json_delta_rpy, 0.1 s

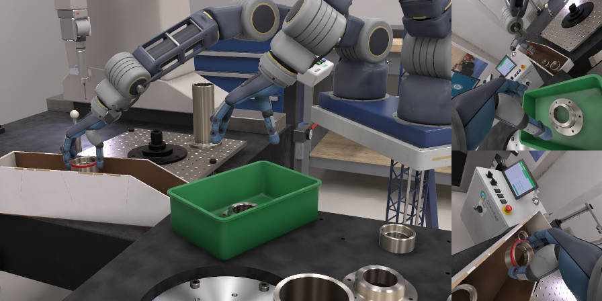R 952 -57 118, 0 0 -100, 88 -48 0, 51, tips 13 9 105, 18 73 105, 3 72 105, -11 66 102. L 708 252 234, 0 0 -100, -82 57 0, 81, tips 13 8 104, 18 -87 105, 3 -87 106, -11 -88 102. Camera 1032 1000 481, -34 -89 -32, -93 36 -1

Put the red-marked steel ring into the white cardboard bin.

{"right": {"position": {"x": 0.1, "y": 0.2, "z": -19.7}, "grip": 0.44}}
